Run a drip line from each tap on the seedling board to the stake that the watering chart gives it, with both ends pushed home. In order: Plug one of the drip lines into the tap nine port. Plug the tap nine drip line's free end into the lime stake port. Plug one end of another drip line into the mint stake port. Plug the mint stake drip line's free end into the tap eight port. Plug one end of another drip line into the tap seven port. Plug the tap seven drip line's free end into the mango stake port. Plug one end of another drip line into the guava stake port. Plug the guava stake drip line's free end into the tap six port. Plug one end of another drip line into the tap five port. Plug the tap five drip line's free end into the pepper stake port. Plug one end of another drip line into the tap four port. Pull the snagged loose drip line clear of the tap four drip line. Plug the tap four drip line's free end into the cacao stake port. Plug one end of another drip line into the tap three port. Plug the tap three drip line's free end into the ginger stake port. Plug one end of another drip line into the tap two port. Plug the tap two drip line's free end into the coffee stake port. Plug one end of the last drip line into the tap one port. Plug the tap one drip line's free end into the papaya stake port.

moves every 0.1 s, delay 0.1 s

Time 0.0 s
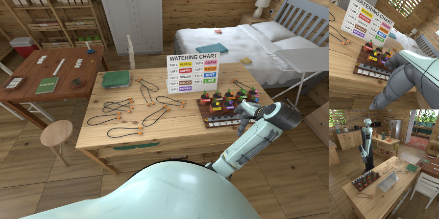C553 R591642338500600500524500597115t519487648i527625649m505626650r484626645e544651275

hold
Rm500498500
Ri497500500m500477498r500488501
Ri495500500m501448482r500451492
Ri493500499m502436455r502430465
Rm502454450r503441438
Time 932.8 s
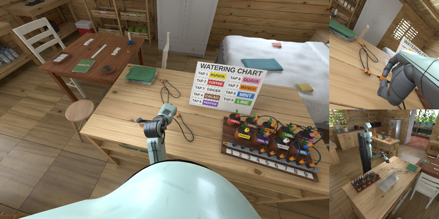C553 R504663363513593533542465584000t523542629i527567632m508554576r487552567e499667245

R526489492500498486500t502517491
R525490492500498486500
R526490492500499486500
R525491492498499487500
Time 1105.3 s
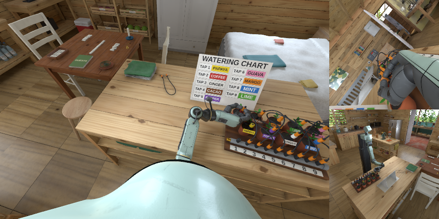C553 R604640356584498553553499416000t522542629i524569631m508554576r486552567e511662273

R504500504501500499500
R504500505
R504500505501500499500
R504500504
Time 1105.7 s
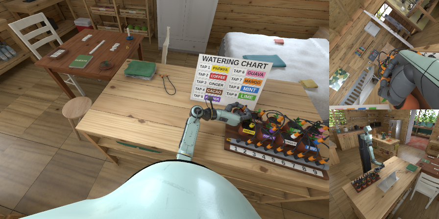C553 R606640358584497553553499415000t522542629i524569631m508554576r486552567e512661275

R504500503501500499500
R503499503
R502499502500500499500
R501500502
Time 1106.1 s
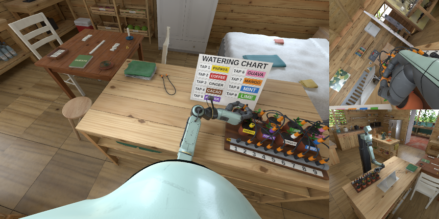C553 R607640359584495553553499415000t522542629i524569631m508554576r486552567e513661277

hold
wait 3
R500501500
R500502500
R500502500
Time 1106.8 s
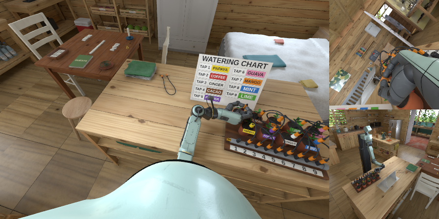C553 R607640359584494553553499415000t522542629i524569631m508554576r486552567e513661277

R500502500
R500502500
R500502500
hold
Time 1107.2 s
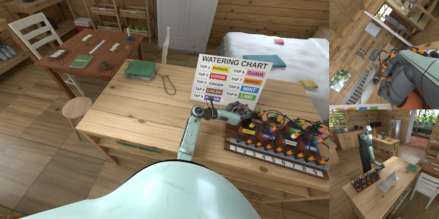C553 R607641360584494553553499415000t522542629i524569631m508554576r486552567e513661277

R500502500
hold
R500500500t501508497i502492496
Rt501508496
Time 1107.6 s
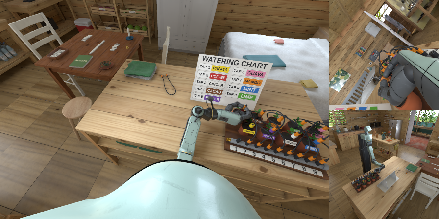C553 R607641360584494553553499415000t522542629i524569631m508554576r486552567e513661277

hold
hold
hold
hold
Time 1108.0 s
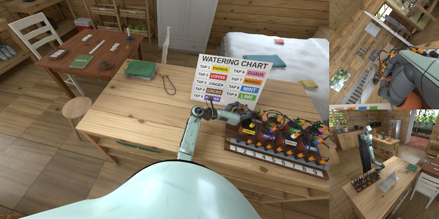C553 R607642359584495553553499415000t523542629i525568632m508554576r486552567e513661277

Rt500507497i500493496
Rt500506497i500494497
R500501500
R499502500
R499502499
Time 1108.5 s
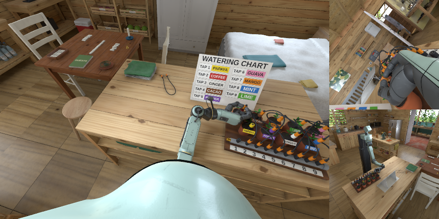C553 R607641360584494553553499415000t522542629i524568631m508554576r486552567e513661277

R498502499t501508497i502492496
Rt501509496i502491495
R498501499t501510495i502490495
R498501499t501512494i502489494
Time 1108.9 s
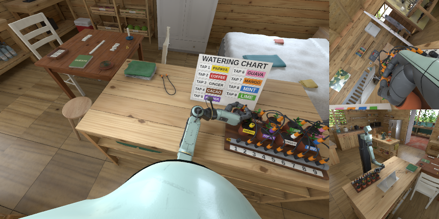C553 R607642359584494553553499415000t523542630i525568632m508554576r486552567e513661277

Rt501513493i502488493
R498501499
hold
R499502499
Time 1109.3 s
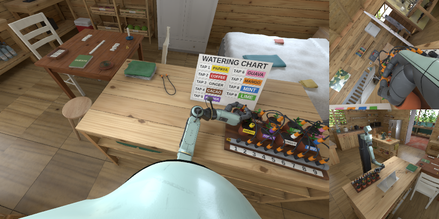C553 R607642359584494553553499415000t523542630i525568632m508554576r486552567e512661276

hold
hold
Rt501514493i502487492
R498502499t501516492i502485491
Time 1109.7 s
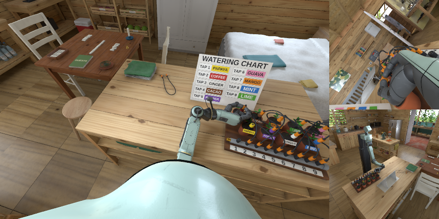C553 R607642359584494553553499415000t523542630i525568632m508554576r486552567e512661276

R498502498t501517491
R499502498i501484491
hold
R499503498
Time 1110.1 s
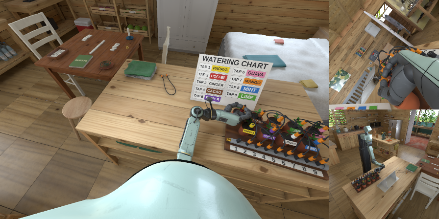C553 R606642359584494553553499415000t522542630i525568632m508554576r486552567e512661276

hold
hold
hold
hold
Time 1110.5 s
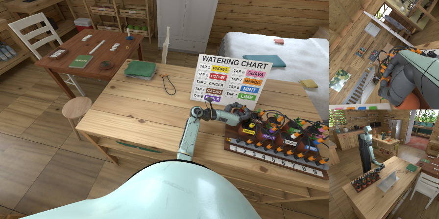C553 R606642359584494553553499415000t522542630i524568632m508554576r486552567e512661276

R498503499
hold
hold
R499503499
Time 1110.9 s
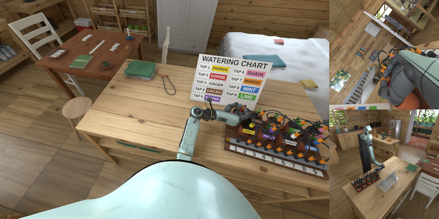C553 R606642359584494553553499415000t522542630i524567632m508554576r486552567e512661276

Rt503520489i504483489
Rt503523487i505479486
R500503499t503524486
R500504499i505479485
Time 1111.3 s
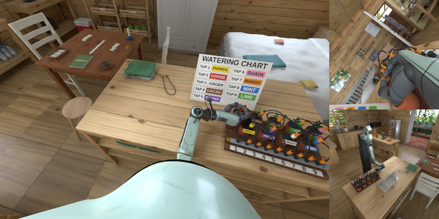C553 R606642359584494553553499415000t522542630i524567632m508554576r486552567e512661276

hold
R500505500
R499506500
R499506499
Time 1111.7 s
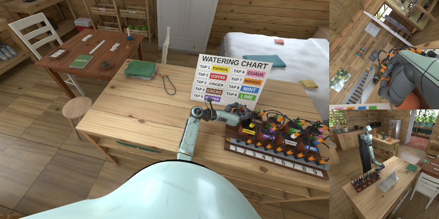C553 R607642359584494553553499415000t522542630i524567632m508554576r486552567e512661276

R499507499
R499508499
R499508499
R499507499
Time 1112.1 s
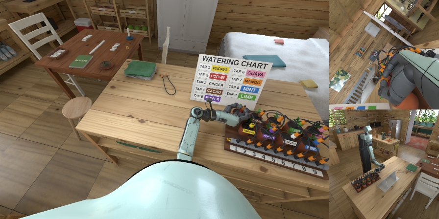C553 R606643359584494553553499415000t522542630i524567632m508554576r486552567e512661276

hold
R499507499
hold
hold
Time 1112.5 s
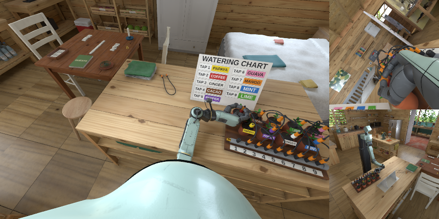C553 R607644359584494553553499415000t523542630i524567632m508554576r486552567e512661276

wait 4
R499506499t502522486i504480486r500500501
R499504499t501513492i502490492m500499505r500499505
R499502499t500500497i500504497m500499507r500499508
R499501499t499492500i498511498m500498510r500497510
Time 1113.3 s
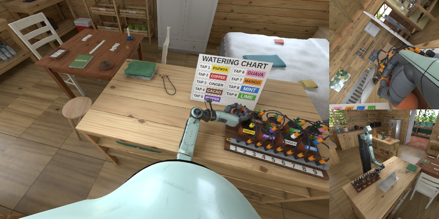C553 R606644359584494553553499415000t523542630i524568632m508553579r487551570e512661276

Rt499491500i499511499m500499508r500498509
R499499500t499492500i499510501m499500507
R500499500t500498499i499506501r500500502
hold
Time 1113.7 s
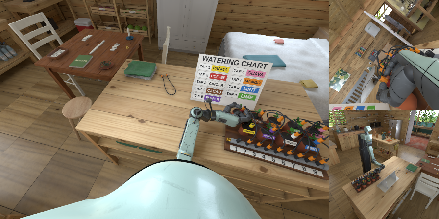C553 R606644359584495553553499415013t522533629i523579630m508552589r487548580e512661276

R499499499
R498498498i500501501
R495497497i500500501
R492495495i500499500
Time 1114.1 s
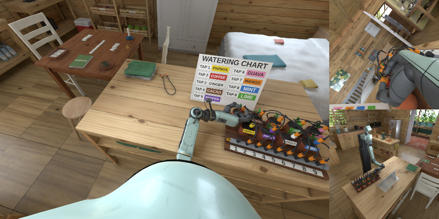C553 R605643358584495553553499415014t522534629i523581631m507553590r487548580e512661275

R490493494i500497500
R488491493
R487490492
R487489491
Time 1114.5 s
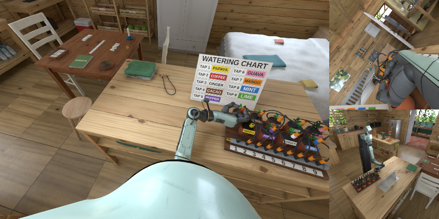C553 R600640355584495553553499415013t523534629i523579631m507553590r487548580e510663272

R488489492
R491491494
R494495496
R496497497
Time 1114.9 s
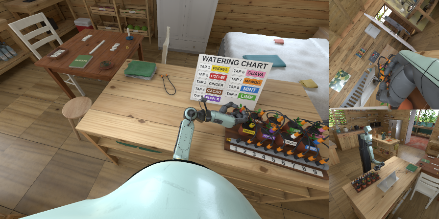C553 R596635352584495553553499416012t523534629i523579631m507553590r487548580e508664269

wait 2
R500500500
hold
R499499500500499500500
R494497500499498501500
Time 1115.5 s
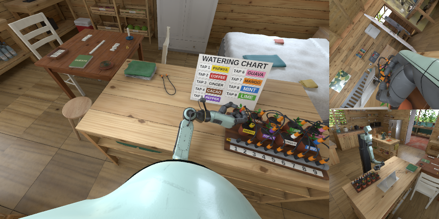C553 R595635351584495553553499416012t523534629i523579631m507553590r487548580e507664268

R488495500498496502500
R482492501497494504500
R477490502495492505500
R472490504493490505500
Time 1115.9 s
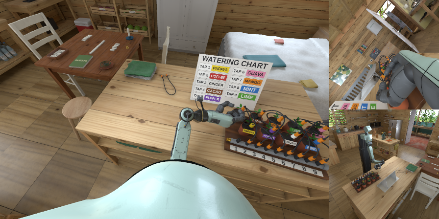C553 R588632352580501560560498420012t523534629i523579631m507553590r487548580e506665266

R469492507491488506500
R469495510490487506500
R469498512490487505500
R470500514489487504500
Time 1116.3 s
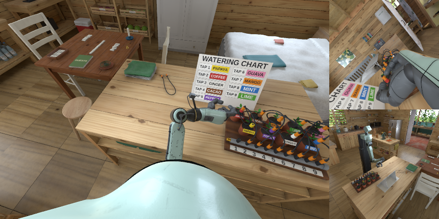C553 R574630356567517572573494432012t523534629i523579631m507553590r487548580e503666261

R471500515489487503500
R473500515489487502500
R474501515489486502500
R475502516489486501500
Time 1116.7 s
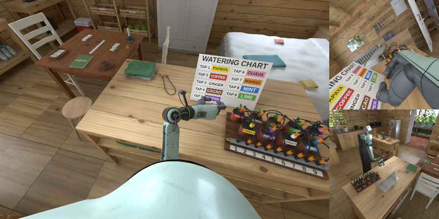C553 R561631363551533579586488450012t523534629i523579631m507553590r487548580e501666260

R476502516489487500500
R477503516489487500500
R477505517488487500500
R477507517488487499500
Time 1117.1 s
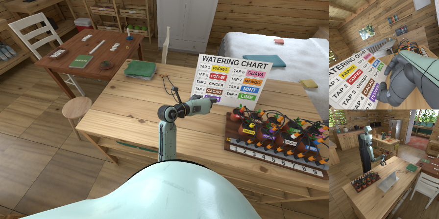C553 R550633371535547581594481470012t523534629i523579631m507553590r487548580e500666262

R479508518488488498500
R480508518488488498500
R481509519488488498500
R481510519488488498500
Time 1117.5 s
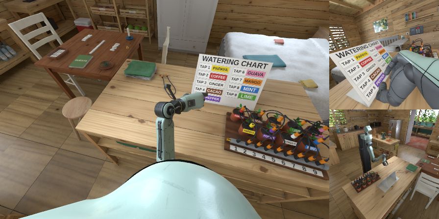C553 R540637379522561576596475492012t523534629i523579631m507553590r487548580e499665266

R481510519488487497500
R482509518488487497500
R482509518489488497500
R482509518489488497500
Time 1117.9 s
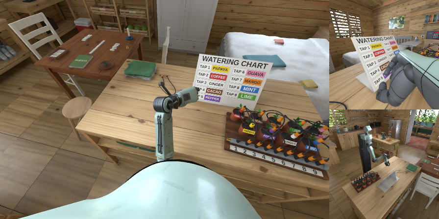C553 R531642387512574566594471515012t523534629i523579631m507553590r487548580e499663272

R482509519489487497500
R482510518489487496500
R483510518490487496500
R483510518490487496500
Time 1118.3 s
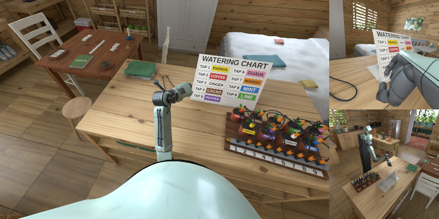C553 R523647395505584554587470538012t523534629i523579631m507553590r487548580e498661279

R484510519489487496500
R485511519489487497500
R487513518489488497500
R489515517489488497500
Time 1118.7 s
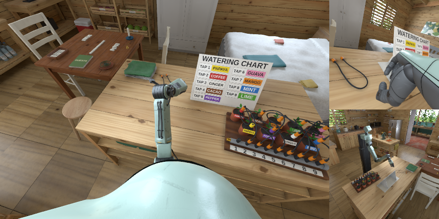C553 R516652403501592540576474559012t523534629i523579631m507553590r487548580e498657287

R490516518489488497500
R491517518488488497500
R492518517488488497500
R492520516489488497500
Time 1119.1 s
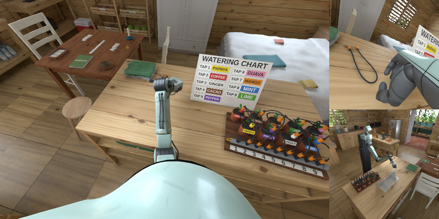C553 R511660411500598522562483576012t523534629i523579631m507553590r487548580e498653296

R492521515489488498500
R494523513491490498500
R496524510493493499500
R497522505495496500500
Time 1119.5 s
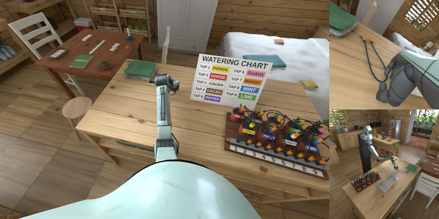C553 R508670416501600506548494587012t523534629i523579631m507553590r487548580e498647303

R499516502498498500500
R499509501500499500500
hold
hold
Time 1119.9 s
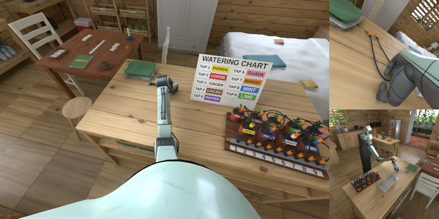C553 R507676418501600503546497589012t523534629i523579631m507553590r487548580e498646305

hold
R501500501
R502500503
R503500503
R502501502
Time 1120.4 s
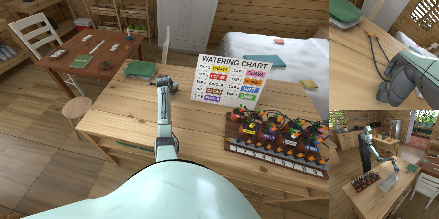C553 R508676418501600503546497589012t523534629i523579631m507553590r487548580e498646305

hold
hold
R500501500
hold
hold
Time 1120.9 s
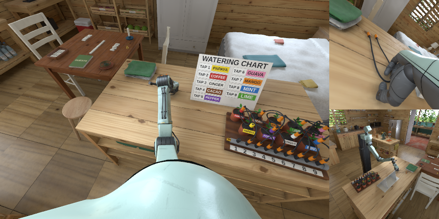C553 R508676419501600503546497589012t523534629i523579631m507553590r487548580e499646305

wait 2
R500501500
R499502498
R498501496500499500500
R497501492i500499499
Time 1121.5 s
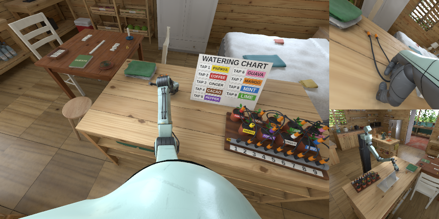C553 R508677418501600503546497589012t523534629i523579631m507553590r487548580e498646305

R496501489499499500500
R495501487499498500500
R494501484500497500500
R494501480500497500500
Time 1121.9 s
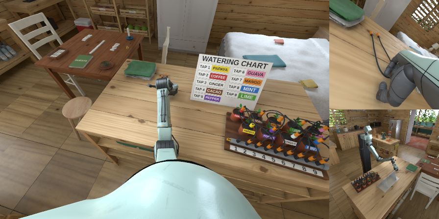C553 R506677414501600503544497590012t523535628i523578630m507553590r487548580e498649301

R495501476499497500500
R496501474499496500500
R498501474499495500500
R500501474499494500500t499500501
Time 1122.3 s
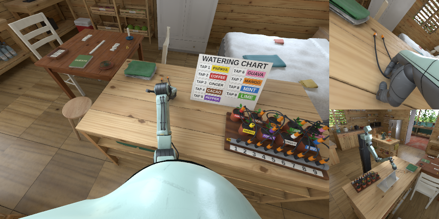C553 R504677404501600503539497592011t523535628i523578630m507553590r487548580e498654293

R503501474500493500500i500500501
R505501474500493500500
R507501474499493500500
R509501475499493500500t500498501i500499500
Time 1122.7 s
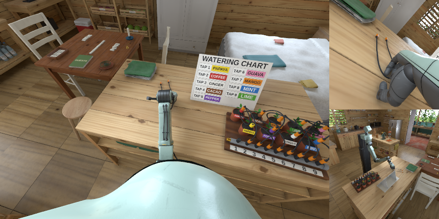C553 R504677393501600503529497596011t522536629i523579631m507553590r487548580e499659283

R510501475499493500500
R510501476499494500500t500498500
R512501476499495500500i500499499
R513501476499495500500
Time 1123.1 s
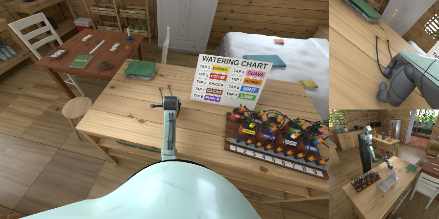C553 R508677382501600503519497598012t522534629i523578631m507553590r487548580e502663274

R514501477500495500500
R514500478500496500500
R514500478499496501500
R514501478499496501500
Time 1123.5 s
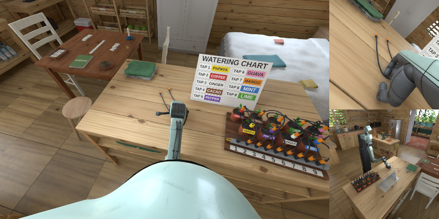C553 R514677371501600503512497599012t522534629i523578630m507553590r487548580e503665265

R515501478500497500500t500501500
R514501478500497500500i500500501
R514501478499497500500
R515501478499498500500
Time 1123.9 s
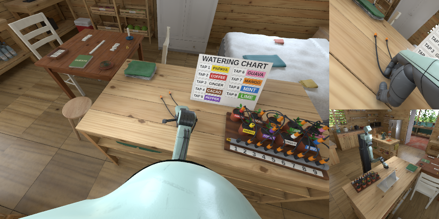C553 R520677362500600503507497600011t522535629i523578630m507553590r487548580e504666258

R515501478499498500500
R515501478
R515501478499499499500
R515501478500499499500
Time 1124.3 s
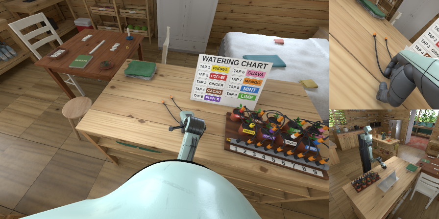C553 R526677352500600503504497600012t522535629i524578631m507553590r487548580e503667251

R515501478500499500500i499500500
R514501479499499500500
R513501482499499500500
R511501485499499500500
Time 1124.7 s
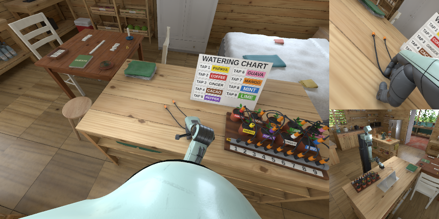C553 R533677342500600503502497600012t522535629i523578631m507553590r487548580e502667246

R509500487
R507501490
R505501493
R503500495500499500500
